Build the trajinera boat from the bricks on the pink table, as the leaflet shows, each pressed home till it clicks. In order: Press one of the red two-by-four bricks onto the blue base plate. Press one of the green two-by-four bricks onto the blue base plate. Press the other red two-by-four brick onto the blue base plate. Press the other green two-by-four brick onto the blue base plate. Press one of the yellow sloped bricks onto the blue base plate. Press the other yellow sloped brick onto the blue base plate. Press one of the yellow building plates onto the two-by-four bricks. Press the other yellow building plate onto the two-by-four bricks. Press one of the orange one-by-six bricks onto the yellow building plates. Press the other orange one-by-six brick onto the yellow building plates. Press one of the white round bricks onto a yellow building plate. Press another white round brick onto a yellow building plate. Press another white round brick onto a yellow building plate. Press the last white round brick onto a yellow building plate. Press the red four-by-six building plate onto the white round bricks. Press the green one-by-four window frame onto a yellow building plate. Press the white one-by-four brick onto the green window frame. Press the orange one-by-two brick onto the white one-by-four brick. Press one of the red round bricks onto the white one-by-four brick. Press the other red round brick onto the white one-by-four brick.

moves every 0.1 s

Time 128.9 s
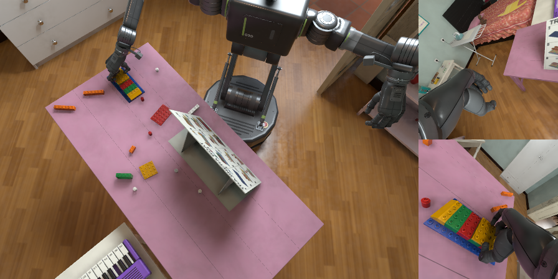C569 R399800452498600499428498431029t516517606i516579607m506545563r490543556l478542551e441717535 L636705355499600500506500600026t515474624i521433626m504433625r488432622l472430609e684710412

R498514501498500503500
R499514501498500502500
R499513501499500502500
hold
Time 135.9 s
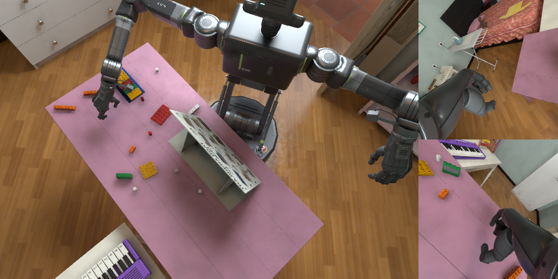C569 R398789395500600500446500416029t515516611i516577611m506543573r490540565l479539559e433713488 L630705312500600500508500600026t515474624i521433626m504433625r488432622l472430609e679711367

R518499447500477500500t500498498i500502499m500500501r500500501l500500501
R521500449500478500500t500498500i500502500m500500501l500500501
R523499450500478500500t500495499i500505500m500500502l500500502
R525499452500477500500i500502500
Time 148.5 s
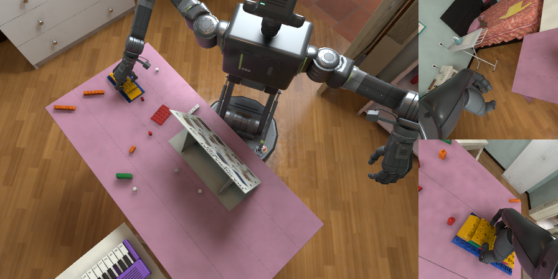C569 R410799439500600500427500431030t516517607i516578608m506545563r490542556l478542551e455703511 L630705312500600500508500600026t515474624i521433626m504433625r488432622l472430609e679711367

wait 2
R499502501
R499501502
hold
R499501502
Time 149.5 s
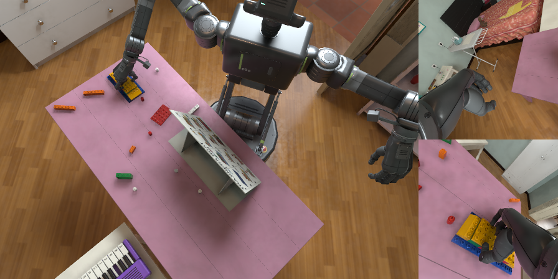C569 R410799440500600500427500431030t516517607i516579608m506545563r490542556l478542551e455703511 L630705312500600500508500600026t515474624i521433626m504433625r488432622l472430609e679711367

R499508500
R499511500500500500500
R499513501499500501500
R499514501497500502500
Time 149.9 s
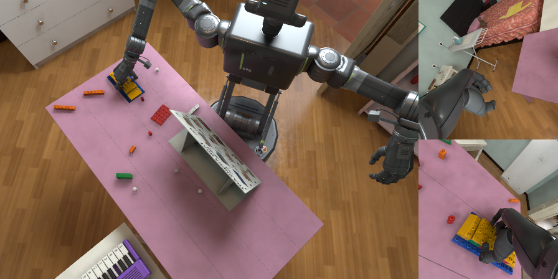C569 R410800440498600498427497431030t516517606i516579607m506545563r490542556l478542551e455704512 L631706312499600500508500600026t515474624i521433626m504433625r488432622l472430609e679711367

R499514501497500502500
R499513501498500502500
hold
R498513500
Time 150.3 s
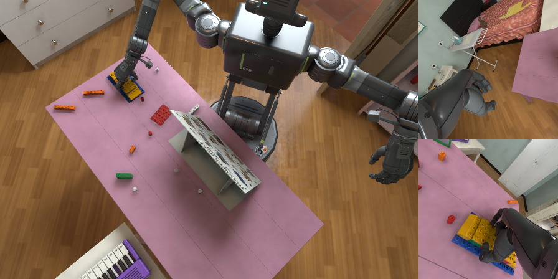C569 R410800440495600495427493432030t516518606i516580607m506545563r490542556l478542551e458708514 L630706312499600500508500600026t515474624i521433626m504433625r488432622l472430609e679711367

hold
hold
R497514500505500495500
R496516499509500491500
R495516499511500489500
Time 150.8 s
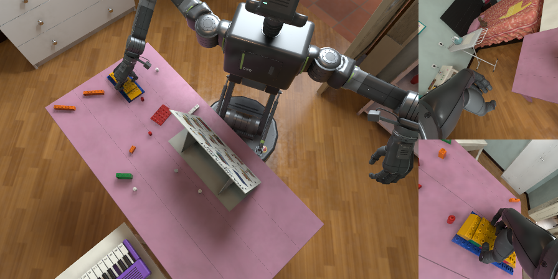C569 R409800440501600500427501432030t516516607i516578605m506545563r490542556l478542551e453703510 L631706312499600500508500600026t515474624i521433626m504433625r488432622l472430609e679711367

R496516499510500489500
R497515500507500492500
R499515501503500497500
R500514503498500503500
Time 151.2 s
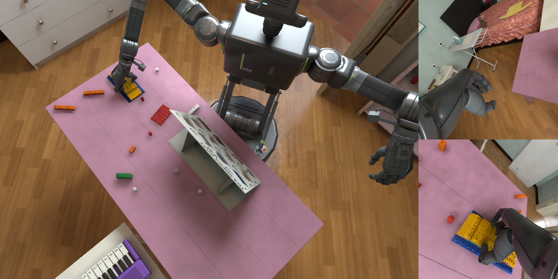C569 R409801439509599507428511432031t516514608i517576603m506545563r490542556l478542551e446697502 L630706311499600500508500600026t515474624i521433626m504433625r488432622l472430609e679711367

R501514503494500507500
R500514503493500508500
R500515502495500505500
R497516501501500499500
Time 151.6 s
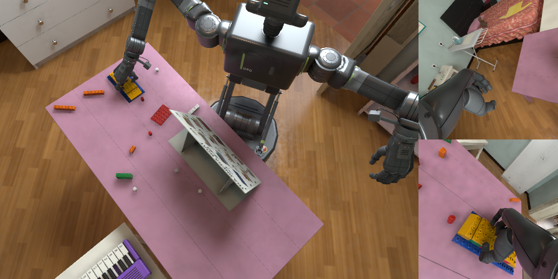C569 R410801440499600499427499432029t515518606i516578607m506545563r490542556l478542551e454704510 L631706312499600500508500600026t515474624i521433626m504433625r488432622l472430609e679711367

R496516500506500494500
R496516500506500494500
R498514500502500497500
R500508501498500502500
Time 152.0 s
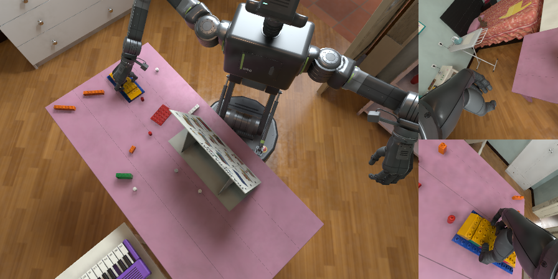C569 R409801440505600504427506432030t516516607i516577604m506545563r490542556l478542551e449699506 L630706311499600500508500600026t515474624i521433626m504433625r488432622l472430609e679711366

R501501501496500505500
R501500500496500504500
hold
hold
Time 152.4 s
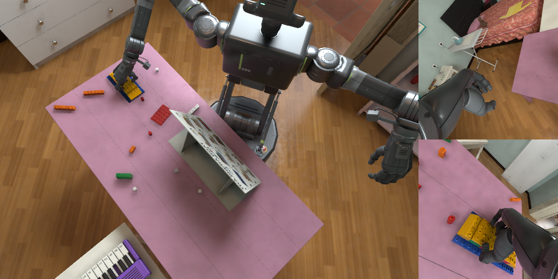C569 R409800440500600500427500432029t515517607i516578607m506545563r490542556l478542551e454702510 L630705312500600500508500600026t515474624i521433626m504433625r488432622l472430609e679711367

hold
hold
R499500499t501506499i501494499m500500501r500501500l501499500
Rt500501502i500498502m500499505r500500503l501498503
Rt500497503i499503505m500500506r500498508l501498506
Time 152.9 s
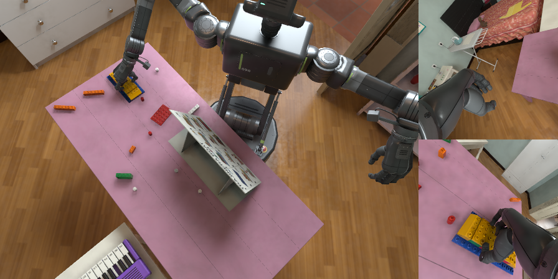C569 R409800440500600499427500432029t515517607i516577608m506545564r490542557l479541552e454702510 L630705312500600500508500600026t515474624i521433626m504433625r488432622l472430609e679711367

R500500500t499495504i499504505m500498508l501498507
Rt499494504i499506505m500499507r500499503l500499505
Rt498493504i499507505r500500502
Rt499492503i499507504r500500502
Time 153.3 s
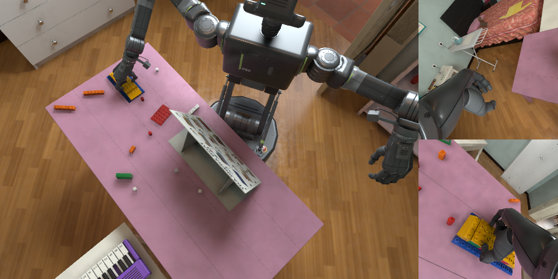C569 R409799439500600499427499432031t514515611i515579612m506543574r490540564l479539559e454702511 L630705312499600500508500600026t515474624i521433626m504433625r488432622l472430609e679711367

R500502501t500492503i500507503l500500501
R499498500i500507502
R499491500t501499500r500500501
R499484499t501503499i500502500
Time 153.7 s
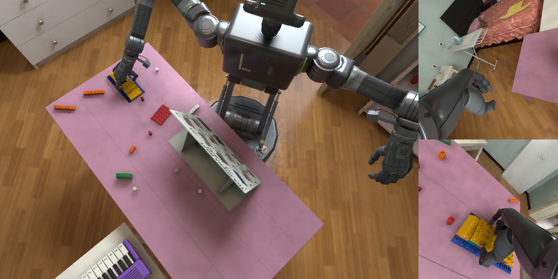C569 R409798440500600499427500432042t515508614i515586615m506543574r490540566l478539560e455700510 L630705312500600500508500600026t515474624i521433626m504433625r488432622l472430609e679711367

R500482499i500497498
R500486499t500502499i500496498
R500491500
hold
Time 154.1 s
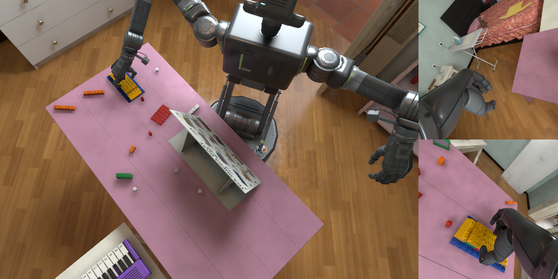C569 R409792440500600499427500432037t515511613i515583613m506544574r490540566l478539560e456694510 L630705312500600500508500600026t515474624i521433626m504433625r488432622l472430609e679711367

R500498499
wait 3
Rt500499501i500501502
Rt501495506i499506507
Rt502488510i499515510
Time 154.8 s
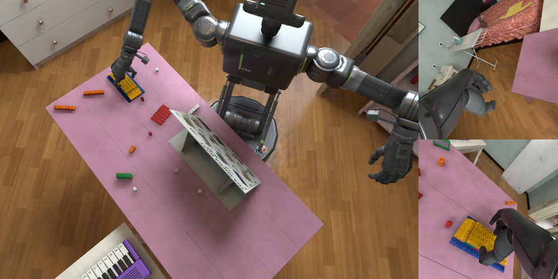C569 R410792440500600499427500432043t516508617i514587619m506544574r490540566l478539560e456694509 L630705312500600500508500600026t515474624i521433626m504433625r488432622l472430609e679711367

Rt500482509i500519508
Rt498483504i501515503
Rt500489501
Rt500495500
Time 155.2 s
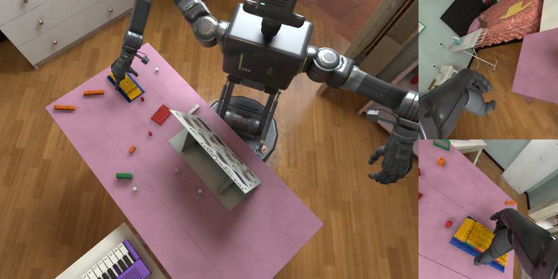C569 R409792440500600499427500432071t516488623i515605624m506544574r490540566l478539560e456694510 L630705312500600500508500600026t515474624i521433626m504433625r488432622l472430609e679711367

hold
hold
R496494499500501500500
R491489499500503500500
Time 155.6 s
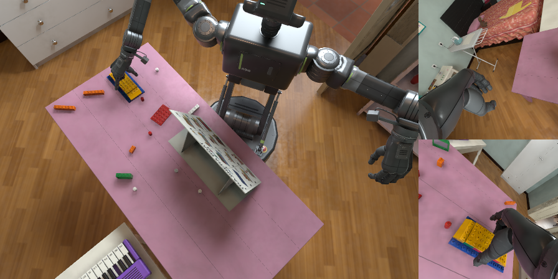C569 R409790440500600499426500432071t516488623i515605624m506543574r490540566l478539560e456693509 L630705312500600500508500600026t515474624i521433626m504433625r488432622l472430609e679711367

R478488498501508500500
R466490496501513500500
R455493493500518500500e482512489
R450497493500520500500e479518487
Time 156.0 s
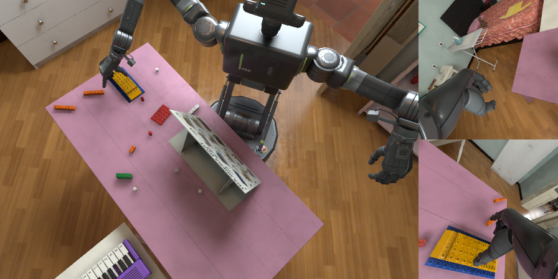C569 R395787438500600500415500448071t516488623i515605624m506544574r490540566l478539560e451693505 L630705312500600500508500600026t515474624i521433626m504433625r488432622l472430609e679711367

R448499491500522500500
R448499489501522501500
R452499487501522501500
R458501487500520501500
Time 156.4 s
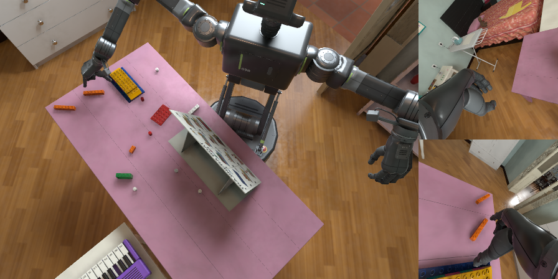C569 R375787434501600500403501475071t516488623i515605624m506544574r490540566l478539560e441700497 L630705312500600500508500600026t515474624i521433626m504433625r488432622l472430609e679711367

R468505489500516501500
R478509492501511501500
R488510495501506501500
R496509498
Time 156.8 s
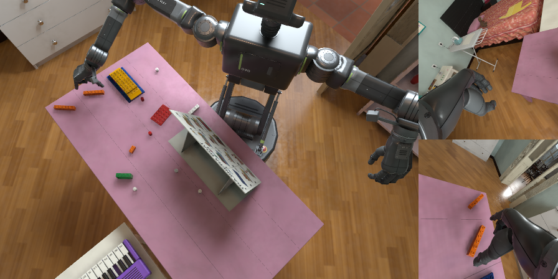C569 R367791431500600500401500488071t516488623i515605624m506544574r490540566l478539560e435705489 L629705312500600500508500600026t515474624i521433626m504433625r488432622l472430609e679711367

R500506500
R501503500500500500500
hold
hold
R500499499
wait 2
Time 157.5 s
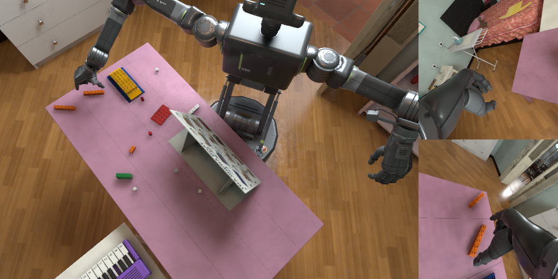C569 R367792431500600500401500488071t516488623i515605624m506544574r490540566l478539560e434705489 L630705312500600500508500600026t515474624i521433626m504433625r488432622l472430609e679711367

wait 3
R501505500
R502511501500501500500
R502516501
R501518500500501501500
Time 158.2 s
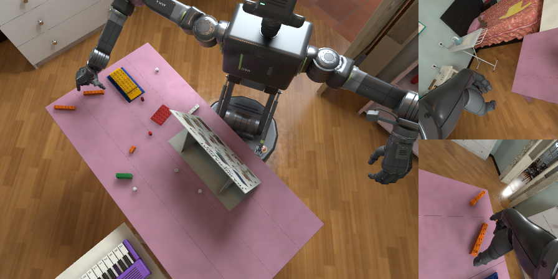C569 R367796432500600500401500489071t516488623i515605624m506544574r490540566l478539560e433706488 L630705312500600500508500600026t515474624i521433626m504433625r488432622l472430609e679711367

R501516499
R501512499
R500507500
R500504499
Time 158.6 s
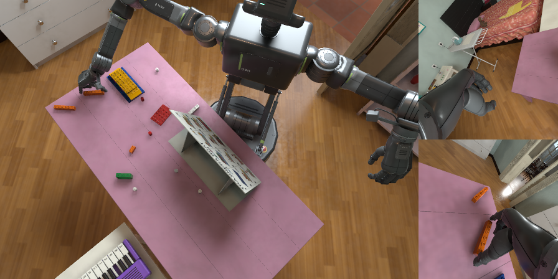C569 R368801432500600500401500490071t516488623i515605624m506544574r490540566l478539560e432708485 L630705312500600500508500600026t515474624i521433626m504433625r488432622l472430609e679711367

hold
hold
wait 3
R501498500
hold
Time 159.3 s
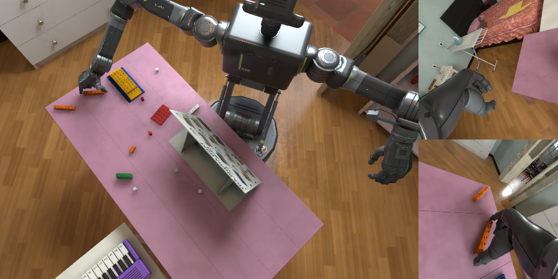C569 R368802432500600500401500490071t516488623i515605624m506544574r490540566l478539560e432708485 L630705312500600500508500600026t515474624i521433626m504433625r488432622l472430609e679711367

R501499500
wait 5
Rt499509501i500496501
Rt499510501i500495501
Ri500495501
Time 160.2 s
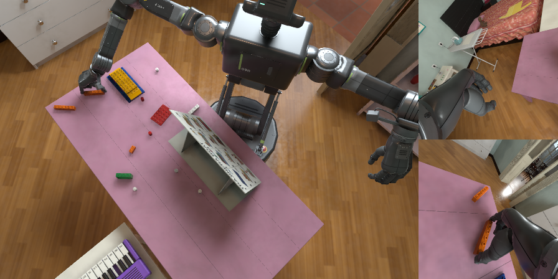C569 R368802432500600500401500490065t515493624i515601625m506544574r490540566l478539560e432708485 L630705312500600500508500600026t515474624i521433626m504433625r488432622l472430609e679711367

Rt500511502i500491502r500500499l500500499
Rt501524503i501478504m500500497r500500497l501500497
Rt502537501i502465502
R500498500t502539501i501466502m500500497r500500497l501501497
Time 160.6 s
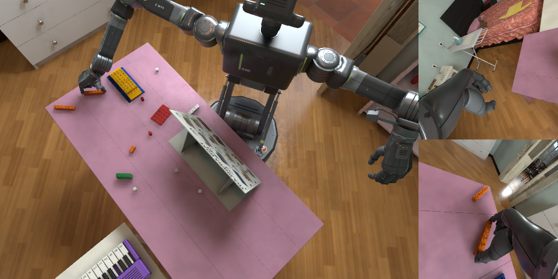C569 R368802432499600500401499490062t515493624i516598626m506544571r490540563l479539557e432708485 L630705312500600500508500600026t515474624i521433626m504433625r488432622l472430609e679711367

R500492499m500500497r500500497l501500498
R500484499t502539500m500500497r500500497l500500498
R501474499m500500497r500500497l500500498
R501472500e508497513
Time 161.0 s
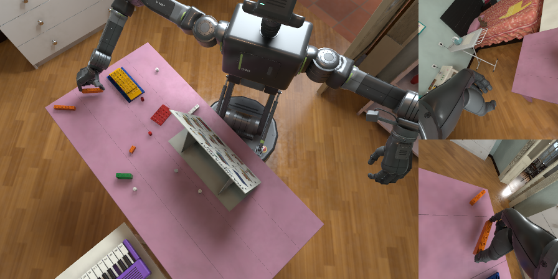C569 R368795432499600500401499490062t515494624i515599626m506544568r490540560l479540554e433706487 L629705312500600500508500600026t515474624i521433626m504433625r488432622l472430609e679711367

R500481500t501538500m500500497r500501497l500501498e505498508
Re502500503
Rm500500497l500501498
Rm500501498r499501499
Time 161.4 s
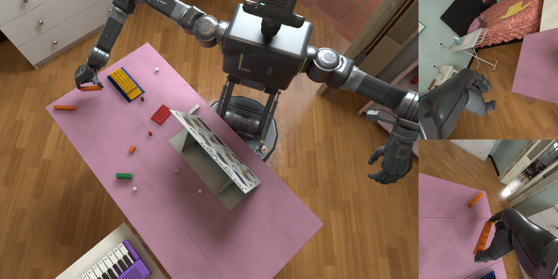C569 R368792432500600500401500490062t515494624i515599626m506544564r490541557l479541552e435706490 L630705312500600500508500600026t515474624i521433626m504433625r488432622l472430609e679711367

hold
R502493500500502500500
R504486501500505500500m500501499r500501499l500501499
R509484505500513500500
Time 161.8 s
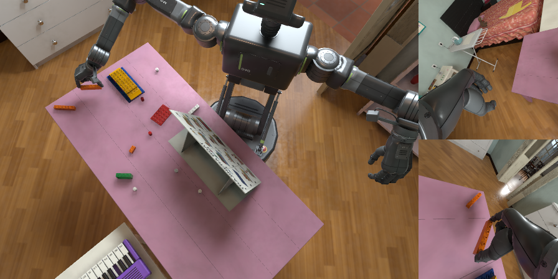C569 R369789432500600500400500495063t515494624i515599626m506545563r490542556l478542551e435705491 L630705312500600500508500600026t515474624i521433626m504433625r488432622l472430609e679711367

R516486508500521499500
R522491511500527499500
R526495512500529500500
R530498514501530500500
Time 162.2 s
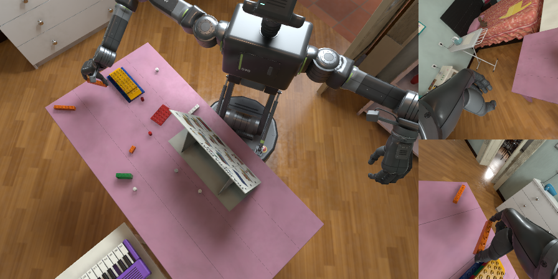C569 R377786437500600499405500530063t515494624i514599626m506545563r490542556l478542551e437704492 L630705312500600500508500600026t515474624i521433626m504433625r488432622l472430609e679711367

R533500514501530500500
R535500514501530499500
R536501513500529499500
R532503511500524499500
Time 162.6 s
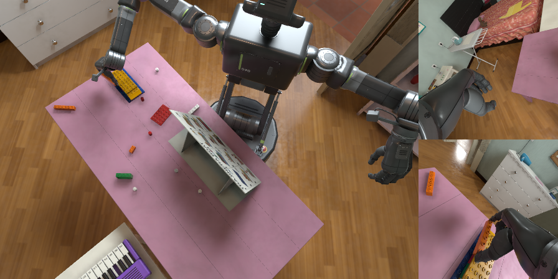C569 R391786443500600499424500565063t515494624i514599626m506545563r490542556l478542551e437704493 L630705312500600500508500600026t515474624i521433626m504433625r488432622l472430609e679711367

R527507508501519499500e498505499
R517510504501511499500
R507511501500505499500
R501508500
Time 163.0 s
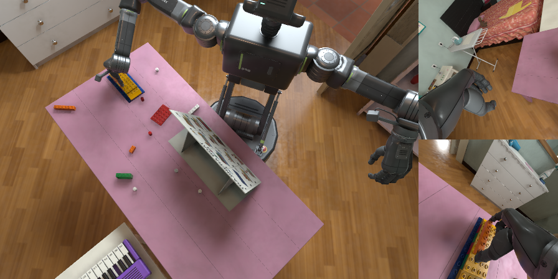C569 R397790445500600499434501575063t515494624i514599626m506545563r490542556l478542551e436705492 L630705312500600500508500600026t515474624i521433626m504433625r488432622l472430609e679710368

R500504499
Rt499538500i502466502r500501500
hold
R500500500
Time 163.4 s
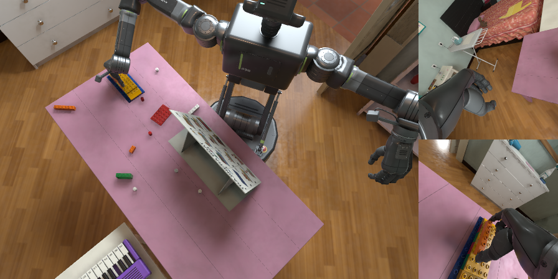C569 R397790444501600499434501575063t513495624i515599626m506545563r490543556l478542551e436705491 L630705312500600500508500600026t515474624i521433626m504433625r488432622l472430609e679710368

Rt502538500
hold
R500500499
R500502499
R501504499
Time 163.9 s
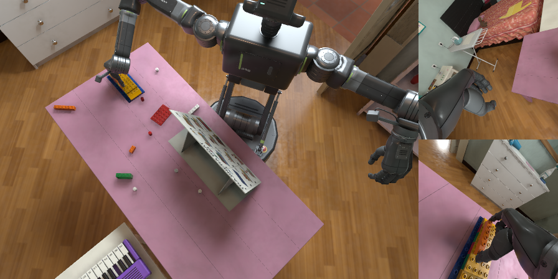C569 R397791444501600499434501575063t513495624i515599626m506545563r490543556l478542551e436705491 L630705312500600500508500600026t515474624i521433626m504433625r488432622l472430609e679710368

R501504499t504538501
R500503499
R500503500
R500502500
